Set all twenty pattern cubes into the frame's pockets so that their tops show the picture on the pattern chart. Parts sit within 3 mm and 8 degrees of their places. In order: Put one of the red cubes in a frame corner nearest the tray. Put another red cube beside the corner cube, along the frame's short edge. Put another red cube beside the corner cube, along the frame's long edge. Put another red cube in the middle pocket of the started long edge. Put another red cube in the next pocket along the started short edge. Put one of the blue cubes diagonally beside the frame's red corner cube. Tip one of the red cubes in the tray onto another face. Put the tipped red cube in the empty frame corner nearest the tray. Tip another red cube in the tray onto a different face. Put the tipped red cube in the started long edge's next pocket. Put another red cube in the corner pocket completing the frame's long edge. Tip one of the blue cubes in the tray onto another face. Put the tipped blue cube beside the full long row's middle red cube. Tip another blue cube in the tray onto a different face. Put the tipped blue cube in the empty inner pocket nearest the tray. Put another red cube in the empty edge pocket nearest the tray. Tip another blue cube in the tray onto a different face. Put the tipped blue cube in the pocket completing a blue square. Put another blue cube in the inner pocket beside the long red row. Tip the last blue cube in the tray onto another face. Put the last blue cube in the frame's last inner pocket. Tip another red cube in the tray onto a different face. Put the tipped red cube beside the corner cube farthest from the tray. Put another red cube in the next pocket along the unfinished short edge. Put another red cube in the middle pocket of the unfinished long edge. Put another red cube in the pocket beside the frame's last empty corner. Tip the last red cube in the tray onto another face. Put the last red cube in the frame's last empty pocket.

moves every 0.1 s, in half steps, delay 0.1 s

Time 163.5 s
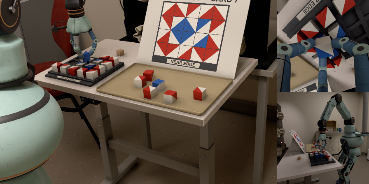C527 R431627590500600499514501599034t500475647i522513646m478513646e424494539

R448518544502458502500
R470516525502474502500
R487510513
hold
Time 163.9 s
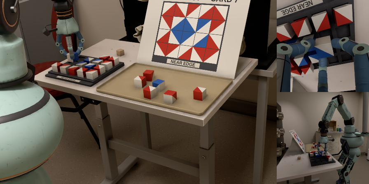C527 R419630600500600500480501598034t500475647i522513646m478513646e418501544

R500500500500500500500
hold
hold
R502516500498502500500
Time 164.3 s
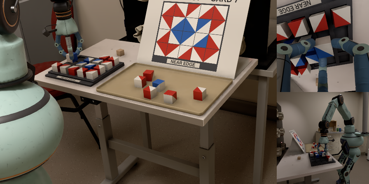C527 R418631601500600500479500598034t500475647i522513646m478513646e417501545

R502530502494502501500i496496498
R502530502
R500524500498500500500
R500518500
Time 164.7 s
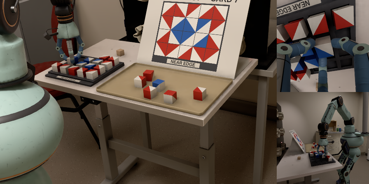C527 R418635601499600497480503598034t500475647i522513646m478513646e418506547

R500514500
R500510500
R500510500
Ri495497499m504496499
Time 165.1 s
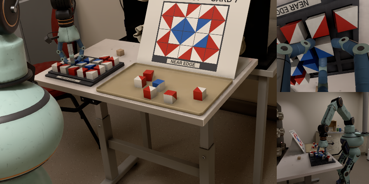C527 R418639601500600496480503598034t500475647i522512646m478513646e418508548

hold
hold
hold
R500500502t500504499i497498499m503498499
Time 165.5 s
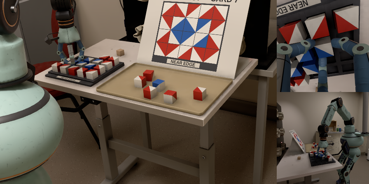C527 R418639601500600497480503598035t500475647i522513647m478512647e418509548

R500500504t500501500i499499500m501499500
Rt500499500i501501500m499501500
Rt500497500i503502500m497502500
Rt500496500i504502500m496502500
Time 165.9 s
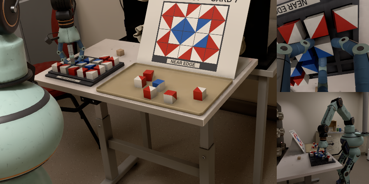C527 R418639601500600497480503598037t500473647i523513647m477513647e418509548

hold
Rm498501500
hold
hold
R500478500
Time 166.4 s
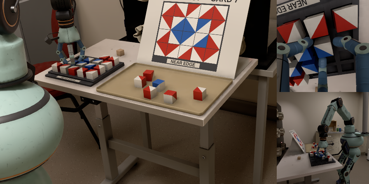C527 R418639601500600497480503598044t500470647i527515647m473515647e418509548

R502456498
R513458489504508498500
R528476476508518499500
R550484460514530499500t500500499
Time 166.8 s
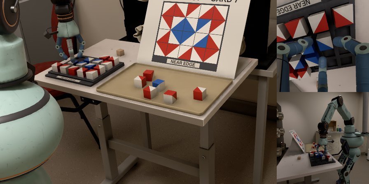C527 R420633601500600498482502598045t500470647i527515647m473515647e418503546

R567486448520540500500
R582488435526550500500
R589490428528556500500
R593492426530560503500
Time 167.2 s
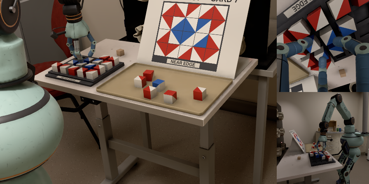C527 R433630590502599512511487599045t500470646i527515647m473515647e426493538

R593494426532562503500
R593498426532560503500
R595498426534560505500
R593500428534562507500
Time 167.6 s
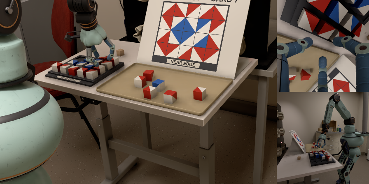C527 R453628575510594533553467578045t500470646i527515647m473515647e437487528

R593502426536562505500
R593506428538562505500
R593508426540562506500
R591510428540560506500
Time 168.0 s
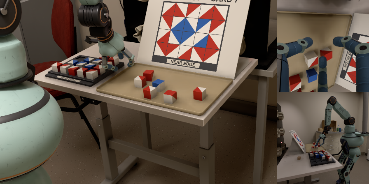C527 R474628560524584549582455535045t500470646i527515647m473515647e452489522

R591512430542558506500
R580512439540550504500
R567514446534542501500
R548516462524528500500
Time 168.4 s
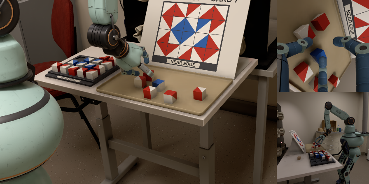C527 R493630545543569558589457485045t500470646i527515647m473515647e469500515

R528514478516516499500
R513510491508508499500
hold
hold
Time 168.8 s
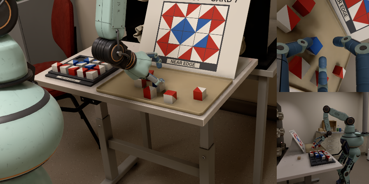C527 R501633539552562560586461466045t500470646i527515647m473515647e476508512

hold
R502518502
R506536505500498500500
R507538507
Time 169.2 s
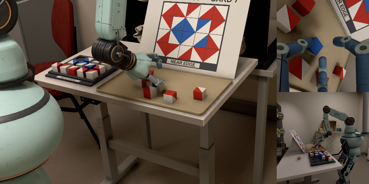C527 R501634539552561559585460466045t500470646i527515647m473515647e477509513

R506530505
R502516502
hold
hold
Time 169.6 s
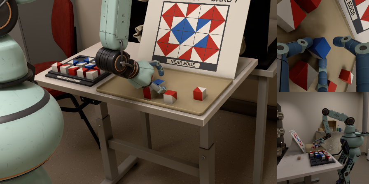C527 R502641540551561560586460467045t500470646i527515647m473515647e479516514

Rt500504500i495498500m505498500
hold
Rt500504500i495498500m505498500
Rt500504500i495497500m505497500
Rt500499500i495497500m501499500
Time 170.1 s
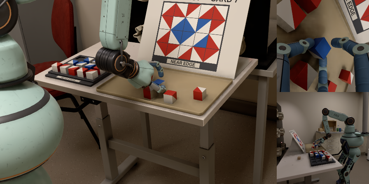C527 R502641540551561560586460467037t500473646i522513647m477514647e479516514

Rt500499500i495497500
Ri495497500
Ri495497500
Ri495497500
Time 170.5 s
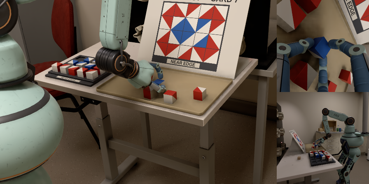C527 R502641540551561560586460467032t500472647i517510647m478513647e479516514

Ri495497499
Ri495497499
Ri495497500
hold
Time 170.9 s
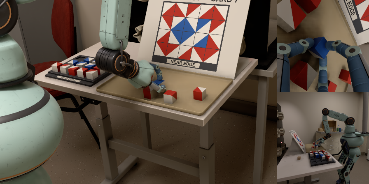C527 R502640540551561560586460467028t500472647i511507647m478513647e479516514

Rt500503499i497499498m505497498
Rt500505498i496498496m507496497
Rm507496497
R500496500t500504499i497498498m505497498
R500484500t500503500m504497499
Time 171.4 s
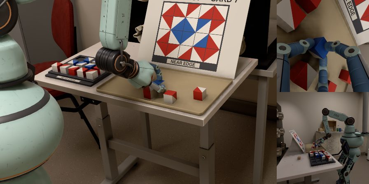C527 R502640540551561560586460467025t500474646i510506646m479513646e479516514

R500478500496498502500m503496499
R500484500492496503500t500503499i499499500
R504490502484492505500
R506494503475488506500
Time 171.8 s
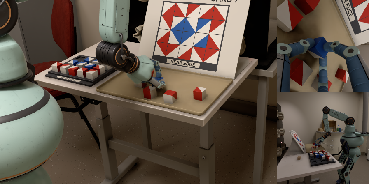C527 R502637540549565558587460471024t500473647i508505645m479513647e478511513

R506494503469484507500
R508496503463482509500t500504499m504495498
R510496503461480509500i499499499
R508496503459478508500t500505498m505495497
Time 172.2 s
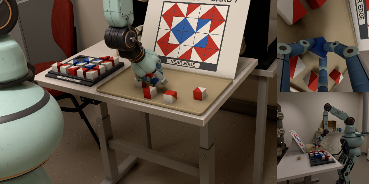C527 R503637541539580546591460492024t500473647i508505645m479512647e472501512

R508496505459476510500
R508498505457478510500
R508500503457478510500
R507500507457476510500
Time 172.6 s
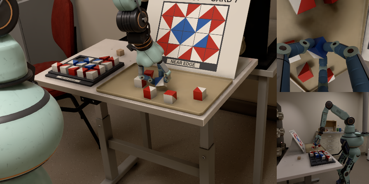C527 R505637541527593525593468519024t500473646i508504645m480512646e467495512

R508502505455478510500
R508504505455478510500i499500500m504494498
R508504505455478512500
R508506505453480512500
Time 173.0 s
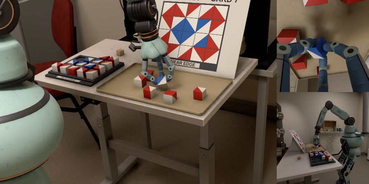C527 R506637541518598498589485543024t500473646i508505645m479512646e465497517

R507508507453482512500
R507508507453484512500
R506510505455486510500
R504510504461488509500
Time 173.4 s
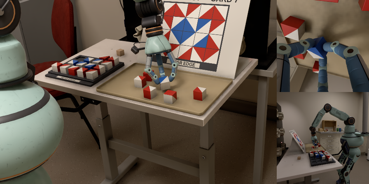C527 R508639541511593466582511556024t500474646i508505645m479512646e465507525

R504510502469492507500
R502508502479496506500i501500500m504495498
R502512500488498503500t500503499m503496499
R500518500
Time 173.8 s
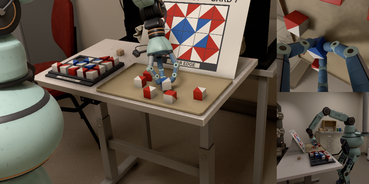C527 R508640541508585449578526556024t500474646i509505645m479512646e465519531

R500516500t500504499
R500508500i498499499m504496498
hold
hold
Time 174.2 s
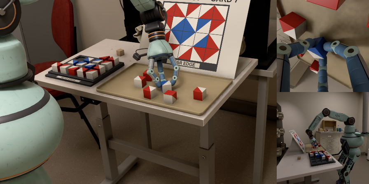C527 R508643541509585448578527556024t500474646i509505645m479512647e466523532

Rt500498500i502501500m499501500
Rt500498499
Rm498501500
Rt500498500
